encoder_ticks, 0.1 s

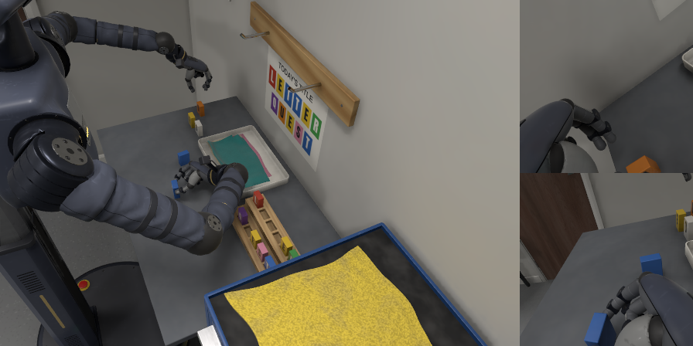R joints 44 11 -80 65 113 -66 -34, 324 88 52, -78 10 -62, 12 99 0, 19, tips 14 23 124, 15 69 125, 6 45 62, -10 43 56, -22 42 51. L joints 17 71 -33 92 56 -41 24, 522 475 121, 0 0 -100, -100 -5 0, 32, tips 15 -23 124, 24 -71 125, 6 -71 126, -10 -40 66, -21 -39 59. Torso joints 745. Base. Camera 179 -794 1011, 30 63 -72, 92 -40 4
2547,2176,1139,2788,3333,1296,1665,19,14,23,124,15,69,125,6,45,62,-10,43,56,-22,42,51,2238,2854,1673,3098,2685,1581,2321,32,15,-23,124,24,-71,125,6,-71,126,-10,-40,66,-21,-39,59,745,0,0,2048

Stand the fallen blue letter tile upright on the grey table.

2545,2174,1139,2783,3332,1295,1661,3,15,38,120,18,54,122,7,44,63,-11,43,56,-21,42,51,2238,2855,1673,3098,2685,1581,2321,32,15,-23,124,24,-71,125,6,-71,126,-10,-40,65,-21,-39,59,745,0,0,2048
